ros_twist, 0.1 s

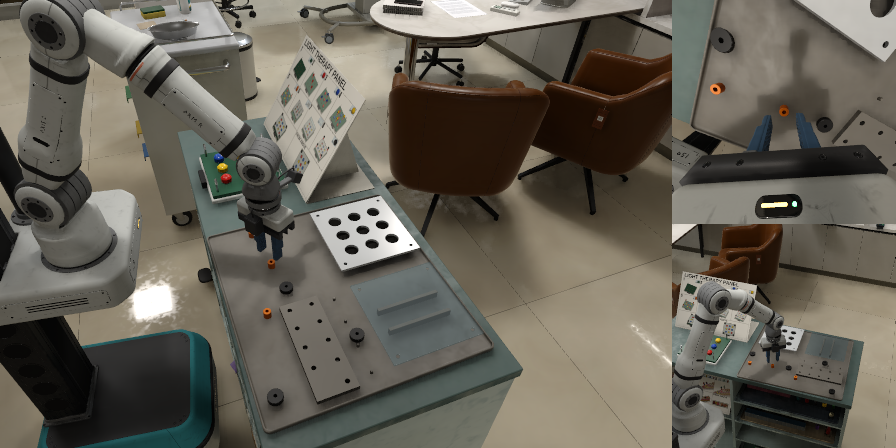R 487 -178 59, 0 0 -100, 67 -75 0, 34. Base. Camera 452 -918 781, 18 73 -66, 97 -22 1

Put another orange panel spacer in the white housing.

twist: {linear: {x: 0.002, y: -0.001, z: -0.090}, angular: {x: 0.00, y: 0.00, z: 0.00}}
gripper: {position: 0.034}
cmd_vel: {linear: {x: 0.000, y: 0.000}, angular: {z: 0.00}}
